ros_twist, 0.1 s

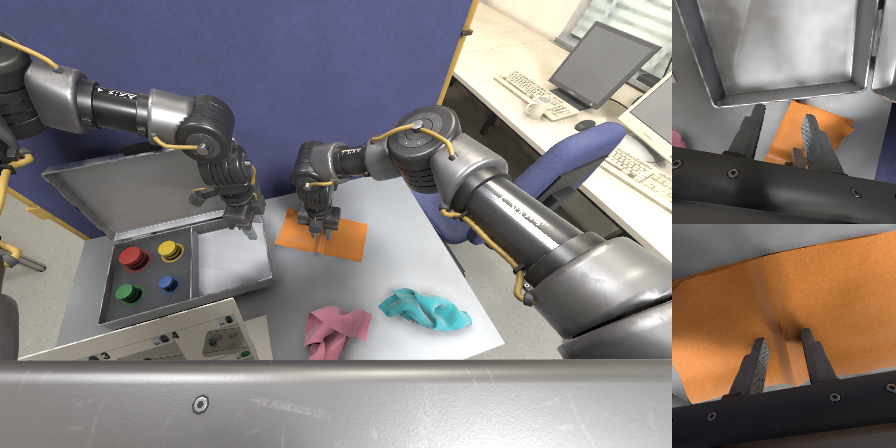R 522 44 15, 0 0 -100, -20 -98 0, 35. L 473 205 131, 0 1 -100, 100 -5 0, 40. Base. Head 0 56. Camera 121 0 671, 56 0 -83, 0 -100 0

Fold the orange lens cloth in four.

right_twist: {linear: {x: 0.000, y: 0.000, z: 0.000}, angular: {x: 0.00, y: 0.00, z: 0.00}}
right_gripper: {position: 0.045}
left_twist: {linear: {x: 0.000, y: 0.000, z: 0.000}, angular: {x: 0.00, y: 0.00, z: 0.00}}
left_gripper: {position: 0.040}
cmd_vel: {linear: {x: 0.000, y: 0.000}, angular: {z: 0.00}}
head: {pan: 0.00, tilt: 0.00}
